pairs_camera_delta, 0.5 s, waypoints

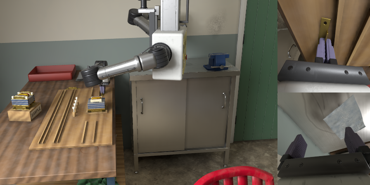R 277 -446 2408, 2 94 35, -21 34 -92, 94. L -241 -10 1996, 3 94 35, -99 -3 15, 2. Base. Camera 703, -2 -94 -35

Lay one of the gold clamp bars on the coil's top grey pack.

L: position x=-1 y=-20 z=-42 rotation rx=-0.1 ry=-8.7 rz=-3.1 grip=-2 | base forward=+0 left=+0 turn_left=+0.0
